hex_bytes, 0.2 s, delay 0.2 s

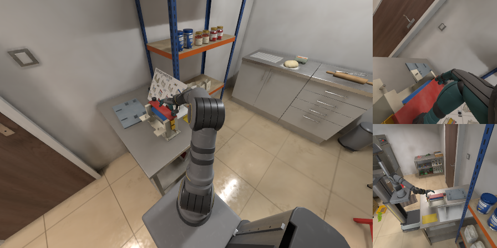R -127 504 605, -24 96 16, -81 -29 51, 81, tips 14 -23 97, 18 89 104, 4 90 105. Base. Head -43 47. Camera 716, 0 72 69, 100 0 0

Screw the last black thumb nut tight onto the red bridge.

7517107B38008008000677F4813804800800800800800800804800800800800
